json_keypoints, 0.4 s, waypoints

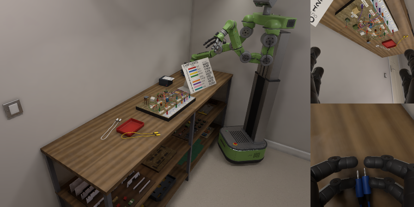R 653 -434 13, 59 32 -74, 48 -88 0, 7, tips 18 -13 128, 18 10 126, -18 17 129, -18 -18 130. L 560 120 473, 70 13 -71, -18 98 0, 126, tips 18 74 147, 18 -74 147, -18 -74 146, -18 74 147. Base. Camera 1211 1965 921, -8 -88 -47, -100 10 0
{"right": {"points": [582.1, -471.6, 102.8, 646.2, -421.7, 13.4, 659.1, -445.4, 13.5], "thumb": [18.4, -12.9, 127.7], "index": [18.4, 10.0, 126.4], "middle": [-18.4, 16.9, 128.7], "ring": [-18.4, -17.7, 129.5]}, "left": {"points": [476.2, 104.9, 557.5, 546.8, 191.9, 472.7, 572.5, 48.1, 472.5], "thumb": [18.3, 74.2, 146.8], "index": [18.4, -73.8, 146.5], "middle": [-18.4, -74.4, 146.5], "ring": [-18.4, 73.6, 146.5]}, "base": [0.0, 0.0, 0.000]}

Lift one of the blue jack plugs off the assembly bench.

{"right": {"points": [542.4, -485.4, 134.8, 601.2, -425.4, 45.6, 624.7, -469.2, 45.4], "thumb": [18.4, -22.9, 130.7], "index": [18.4, 23.0, 130.4], "middle": [-18.4, 23.9, 130.8], "ring": [-18.4, -23.1, 130.7]}, "left": {"points": [475.8, 105.6, 558.4, 546.0, 192.5, 473.2, 571.6, 48.6, 472.9], "thumb": [18.3, 74.3, 146.3], "index": [18.4, -74.2, 146.4], "middle": [-18.4, -74.3, 146.5], "ring": [-18.4, 74.0, 146.4]}, "base": [-0.1, -0.3, 0.000]}
